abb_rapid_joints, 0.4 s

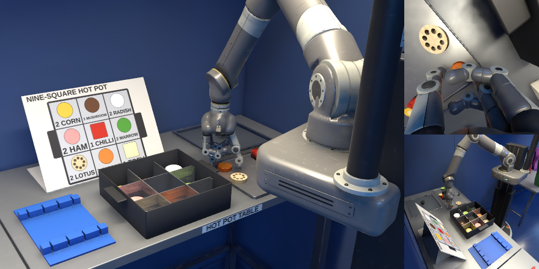R joints 36 56 14 96 -30 35 -54, 578 -238 40, 2 1 -100, 82 58 2, 59, tips 0 -73 182, 30 -26 118, 0 9 189, -30 -26 118. Torso joints 924. Base. Camera -329 878 725, 61 -70 -38, -75 -67 3
MoveAbsJ [35.9,56.1,14.0,95.6,-30.1,35.1,-53.9], vmax, fine, tool0;
g_MoveTo 59.0;
Set_thumb [0.0,-73.2,182.2];
Set_index [30.3,-26.3,118.2];
Set_middle [0.0,9.1,189.0];
Set_ring [-30.3,-26.1,117.6];
Set_torso [924.5];
Set_base [0.0,0.0,0.0];

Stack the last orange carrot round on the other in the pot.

MoveAbsJ [35.8,56.3,13.9,95.4,-30.1,34.9,-53.8], vmax, fine, tool0;
g_MoveTo 51.7;
Set_thumb [0.0,-64.8,184.3];
Set_index [31.3,-26.2,118.5];
Set_middle [0.0,13.4,189.5];
Set_ring [-30.3,-25.7,118.1];
